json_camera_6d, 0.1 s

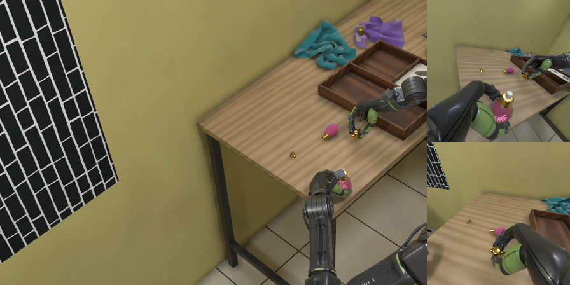R 442 -31 2021, -32 87 37, -63 -49 61, 14, tips 15 32 124, 23 61 125, 6 62 124, -10 43 55, -22 42 50. L 369 123 1909, 73 9 68, 53 54 -65, 49, tips 16 -15 124, 24 -78 125, 6 -80 125, -10 -43 56, -22 -42 51. Base. Camera 1484, -12 -71 -69
{"right": {"position": [0.442, -0.031, 2.021], "rotation": [-0.709, 0.034, -0.705, -0.628, -0.486, 0.608], "gripper": 0.014, "thumb": [0.015, 0.032, 0.124], "index": [0.023, 0.061, 0.125], "middle": [0.006, 0.062, 0.124], "ring": [-0.010, 0.043, 0.055], "little": [-0.022, 0.042, 0.050]}, "left": {"position": [0.369, 0.123, 1.909], "rotation": [0.428, -0.834, -0.349, 0.533, 0.544, -0.648], "gripper": 0.049, "thumb": [0.016, -0.015, 0.124], "index": [0.024, -0.078, 0.125], "middle": [0.006, -0.080, 0.125], "ring": [-0.010, -0.043, 0.056], "little": [-0.022, -0.042, 0.051]}, "base": [0.000, 0.000, 0.000]}

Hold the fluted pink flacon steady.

{"right": {"position": [0.446, -0.024, 2.042], "rotation": [-0.709, 0.034, -0.704, -0.628, -0.485, 0.609], "gripper": 0.000, "thumb": [0.016, 0.047, 0.120], "index": [0.022, 0.055, 0.123], "middle": [0.006, 0.053, 0.121], "ring": [-0.010, 0.043, 0.056], "little": [-0.022, 0.042, 0.051]}, "left": {"position": [0.369, 0.123, 1.908], "rotation": [0.427, -0.834, -0.349, 0.532, 0.544, -0.649], "gripper": 0.034, "thumb": [0.018, -0.043, 0.118], "index": [0.022, -0.064, 0.123], "middle": [0.005, -0.065, 0.122], "ring": [-0.010, -0.043, 0.056], "little": [-0.021, -0.041, 0.052]}, "base": [0.000, 0.000, 0.000]}
